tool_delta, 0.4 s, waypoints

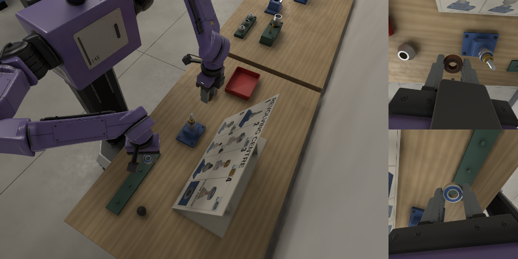R -133 699 313, 0 100 0, -100 0 -5, 34. L 69 645 538, 0 100 -1, -60 -1 -80, 34. Base. Camera 809, 2 85 52, 100 -3 0

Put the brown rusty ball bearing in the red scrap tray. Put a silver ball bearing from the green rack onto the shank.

R393399438500500500467 L513342545500500500466 B500500500
